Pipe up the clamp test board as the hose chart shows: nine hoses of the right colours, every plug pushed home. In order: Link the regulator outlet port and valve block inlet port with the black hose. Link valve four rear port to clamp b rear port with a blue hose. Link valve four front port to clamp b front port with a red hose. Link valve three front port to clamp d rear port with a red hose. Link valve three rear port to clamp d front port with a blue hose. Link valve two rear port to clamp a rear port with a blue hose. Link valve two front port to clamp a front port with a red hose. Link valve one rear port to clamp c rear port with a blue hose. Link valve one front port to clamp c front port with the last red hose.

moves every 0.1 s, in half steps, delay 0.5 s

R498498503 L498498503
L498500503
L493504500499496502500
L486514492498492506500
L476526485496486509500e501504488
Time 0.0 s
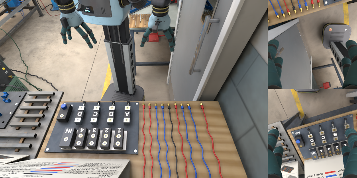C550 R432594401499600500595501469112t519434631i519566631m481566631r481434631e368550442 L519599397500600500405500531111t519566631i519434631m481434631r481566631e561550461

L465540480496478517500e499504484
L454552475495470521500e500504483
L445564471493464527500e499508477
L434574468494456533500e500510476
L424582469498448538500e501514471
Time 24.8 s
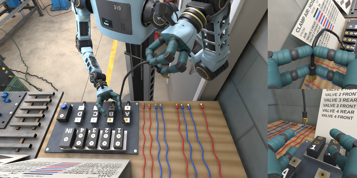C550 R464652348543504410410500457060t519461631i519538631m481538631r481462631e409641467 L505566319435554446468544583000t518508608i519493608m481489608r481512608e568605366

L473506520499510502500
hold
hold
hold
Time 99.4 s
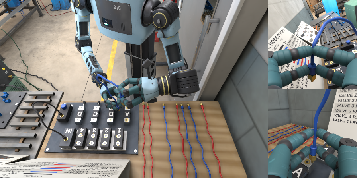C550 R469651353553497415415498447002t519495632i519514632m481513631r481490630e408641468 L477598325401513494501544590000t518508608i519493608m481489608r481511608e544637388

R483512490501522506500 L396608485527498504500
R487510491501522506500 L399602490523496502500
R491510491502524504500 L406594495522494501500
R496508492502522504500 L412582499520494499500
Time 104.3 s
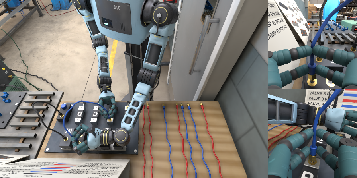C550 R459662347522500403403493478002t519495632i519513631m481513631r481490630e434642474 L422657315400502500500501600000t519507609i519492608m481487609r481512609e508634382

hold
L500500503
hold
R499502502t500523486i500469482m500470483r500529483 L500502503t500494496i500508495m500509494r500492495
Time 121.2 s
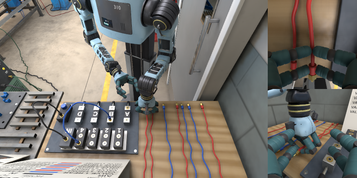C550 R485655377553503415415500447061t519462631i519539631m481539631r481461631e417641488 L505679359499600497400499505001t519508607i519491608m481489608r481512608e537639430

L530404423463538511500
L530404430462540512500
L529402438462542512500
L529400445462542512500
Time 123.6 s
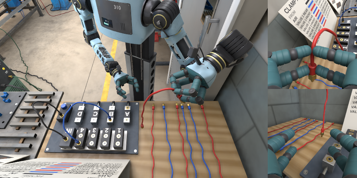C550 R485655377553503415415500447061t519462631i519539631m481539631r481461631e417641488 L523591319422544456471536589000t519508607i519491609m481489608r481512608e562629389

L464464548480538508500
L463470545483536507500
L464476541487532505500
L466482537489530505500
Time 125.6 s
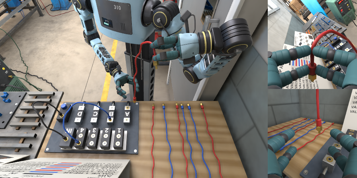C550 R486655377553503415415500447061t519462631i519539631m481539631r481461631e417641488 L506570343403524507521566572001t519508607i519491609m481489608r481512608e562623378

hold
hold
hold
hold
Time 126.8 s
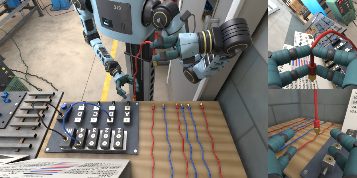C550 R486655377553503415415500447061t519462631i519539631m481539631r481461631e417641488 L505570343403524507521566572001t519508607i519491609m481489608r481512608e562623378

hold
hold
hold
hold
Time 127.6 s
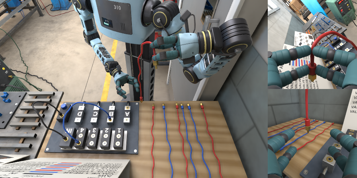C550 R485655377553503415415500447061t519462631i519539631m481539631r481461631e417641488 L505570343403524507521566572000t519508607i519491609m481489608r481512608e562623378

hold
hold
hold
hold
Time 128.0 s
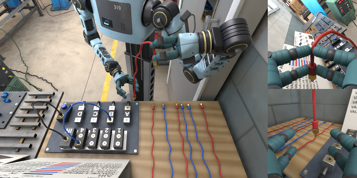C550 R486655377553503415415500447061t519462631i519539631m481539631r481461631e417641488 L505570343403524507521566572000t519508607i519491609m481489608r481512608e562623378

hold
hold
hold
hold
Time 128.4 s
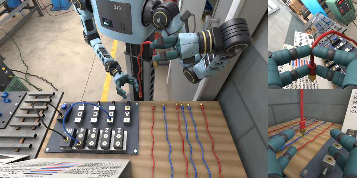C550 R486655377553503415415500447061t519462631i519539631m481539631r481461631e417641488 L505570343403524507521566572000t519508607i519491609m481489608r481512608e562623378

hold
hold
hold
hold
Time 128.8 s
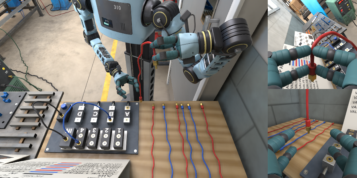C550 R486655377553503415415500447061t519462631i519539631m481539631r481461631e417641488 L505570343403524507521566572000t519508607i519491609m481489608r481512608e562623378

hold
hold
hold
hold
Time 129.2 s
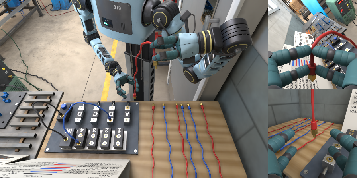C550 R486655377553503415415500447061t519462631i519539631m481539631r481461631e417641488 L505570343403524507521566572000t519508607i519491609m481489608r481512608e562623378

hold
hold
hold
hold
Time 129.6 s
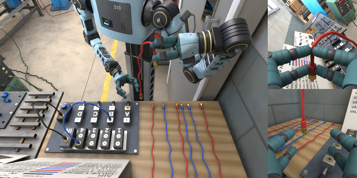C550 R486655377553503415415500447061t519462631i519539631m481539631r481461631e417641488 L505570343403524507521566572000t519508607i519491609m481489608r481512608e562623378

hold
hold
hold
hold
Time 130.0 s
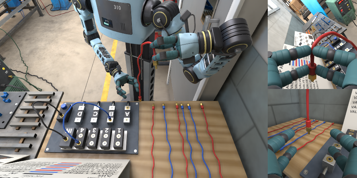C550 R486655377553503415415500447061t519462631i519539631m481539631r481461631e417641488 L505570343403524507521566572000t519508607i519491609m481489608r481512608e562623378

hold
hold
hold
hold
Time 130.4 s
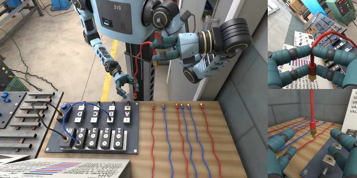C550 R486655377553503415415500447061t519462631i519539631m481539631r481461631e417641488 L505570343403524507521566572000t519508607i519491609m481489608r481512608e562623378

hold
hold
hold
hold
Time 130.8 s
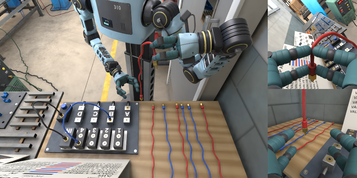C550 R486655377553503415415500447061t519462631i519539631m481539631r481461631e417641488 L505570343403524507521566572000t519508607i519491609m481489608r481512608e562623378

hold
hold
hold
hold
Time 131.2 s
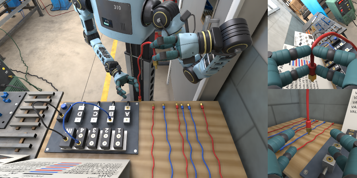C550 R486655377553503415415500447061t519462631i519539631m481539631r481461631e417641488 L505570343403524507521566572000t519508607i519491609m481489608r481512608e562623378

hold
hold
hold
hold
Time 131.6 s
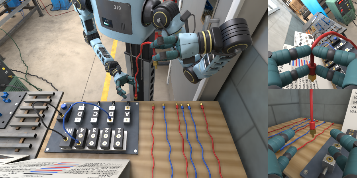C550 R485655377553503415415500447061t519462631i519539631m481539631r481461631e417641488 L505570343403524507521566572000t519508607i519491609m481489608r481512608e562623378

hold
hold
hold
hold
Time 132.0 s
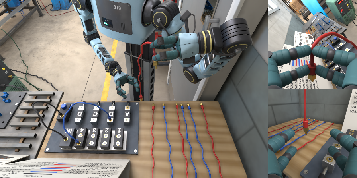C550 R486655377553503415415500447061t519462631i519539631m481539631r481461631e417641488 L505570343403524507521566572000t519508607i519491609m481489608r481512608e562623378

hold
hold
hold
hold
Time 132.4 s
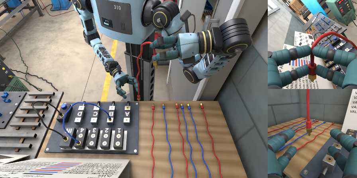C550 R486655377553503415415500447061t519462631i519539631m481539631r481461631e417641488 L505570343403524507521566572000t519508607i519491609m481489608r481512608e562623378

hold
hold
hold
hold
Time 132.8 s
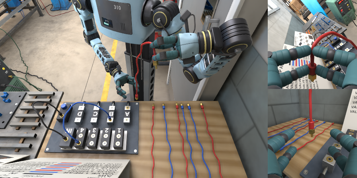C550 R486655377553503415415500447061t519462631i519539631m481539631r481461631e417641488 L505570343403524507521566572000t519508607i519491609m481489608r481512608e562623378

hold
hold
hold
hold
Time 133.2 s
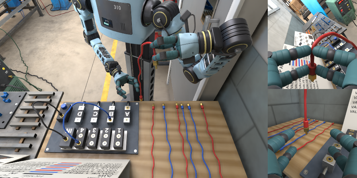C550 R486655377553503415415500447061t519462631i519539631m481539631r481461631e417641488 L505570343403524507521566572000t519508607i519491609m481489608r481512608e562623378

hold
hold
hold
hold
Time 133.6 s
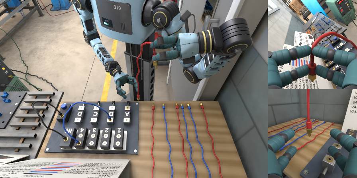C550 R486655377553503415415500447061t519462631i519539631m481539631r481461631e417641488 L505570343403524507521566572000t519508607i519491609m481489608r481512608e562623378

hold
hold
hold
hold
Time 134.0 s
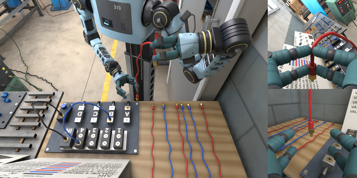C550 R486655377553503415415500447061t519462631i519539631m481539631r481461631e417641488 L505570343403524507521566572000t519508607i519491609m481489608r481512608e562623378

hold
hold
hold
hold
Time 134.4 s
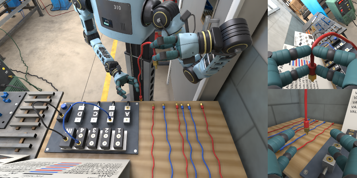C550 R486655377553503415415500447061t519462631i519539631m481539631r481461631e417641488 L505570343403524507521566572000t519508607i519491609m481489608r481512608e562623378

hold
hold
hold
hold
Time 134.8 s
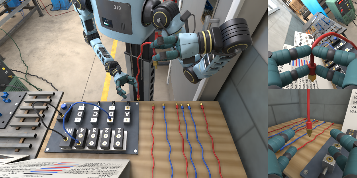C550 R486655377553503415415500447061t519462631i519539631m481539631r481461631e417641488 L505570343403524507521566572000t519508607i519491609m481489608r481512608e562623378

hold
hold
hold
hold
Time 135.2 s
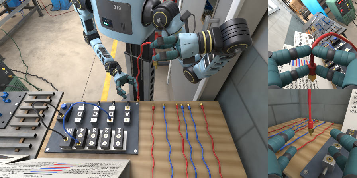C550 R486655377553503415415500447061t519462631i519539631m481539631r481461631e417641488 L505570343403524507521566572000t519508607i519491609m481489608r481512608e562623378

R512482494t500505500i500495500m500495500r500505500
R523466482
R536456467t500505500i500495500m500495500r500505500
R542460454t500501500i500499500m500499500r500501500
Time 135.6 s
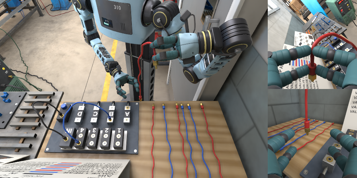C550 R486655377553503415415500447061t519462631i519539631m481539631r481461631e417641488 L505570343403524507521566572000t519508607i519491609m481489608r481512608e562623378

R542472451t500508499i500487498m500487498r500513498
R533482457t500502500i500497500m500497500r500503500
R521492473t500510499i500486498m500486498r500514498
Rt500498501i500503501m500503501r500497501
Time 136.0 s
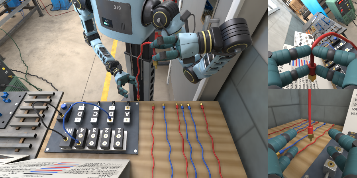C550 R488652375553503415415500447053t519466631i519535631m481535631r481465631e418641487 L505570343403524507521566572000t519508607i519491609m481489608r481512608e562623378

hold
hold
hold
hold
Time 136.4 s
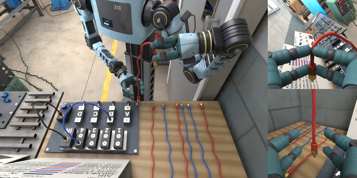C550 R495647367553503415415500447041t519471631i519528630m481528630r481472630e422643478 L506570343403524507521566572000t519508607i519491609m481489608r481512608e562623378

hold
hold
R497498505
hold
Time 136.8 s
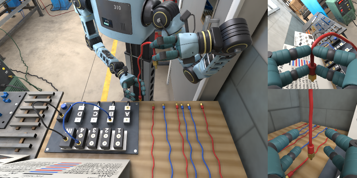C550 R495647366553503415415500447044t519470631i519529631m481530631r481470631e423643476 L505570343403524507521566572000t519508607i519491609m481489608r481512608e562623378

hold
hold
R500500503
hold
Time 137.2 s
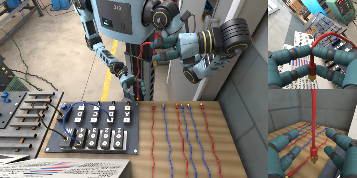C550 R495647366553503415415500447045t519469631i519531631m481531631r481469631e423643476 L505570343403524507521566572001t519508607i519491609m481489608r481512608e562623378

hold
hold
hold
hold
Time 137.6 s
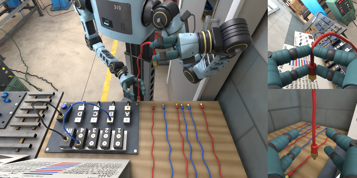C550 R495647366553503415415500447045t519469631i519531631m481531631r481469631e423643476 L505570343403524507521566572001t519508607i519491609m481489608r481512608e562623378

hold
hold
hold
hold
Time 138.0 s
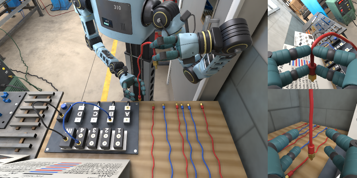C550 R495647366553503415415500447045t519469631i519531631m481531631r481469631e423643476 L505570343403524507521566572001t519508607i519491609m481489608r481512608e562623378

hold
hold
hold
hold
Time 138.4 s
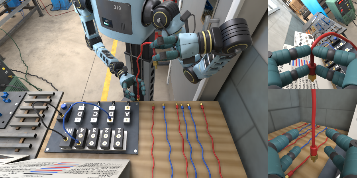C550 R495647366553503415415500447045t519469631i519531631m481531631r481469631e423643476 L505570343403524507521566572001t519508607i519491609m481489608r481512608e562623378

hold
hold
hold
hold
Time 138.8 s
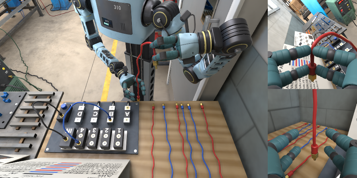C550 R495647366553503415415500447045t519469631i519531631m481531631r481469631e423643476 L505570343403524507521566572001t519508607i519491609m481489608r481512608e562623378

hold
hold
hold
hold
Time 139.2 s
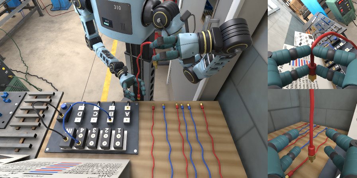C550 R495647366553503415415500447045t519469631i519531631m481531631r481469631e423643476 L505570343403524507521566572001t519508607i519491609m481489608r481512608e562623378

hold
hold
hold
hold
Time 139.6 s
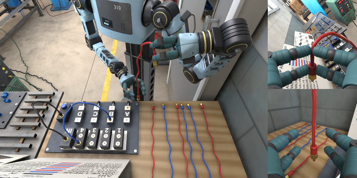C550 R495647366553503415415500447045t519469631i519531631m481531631r481469631e423643476 L505570343403524507521566572001t519508607i519491609m481489608r481512608e562623378

hold
hold
hold
R498498503t500505500i500495500m500495500r500505500
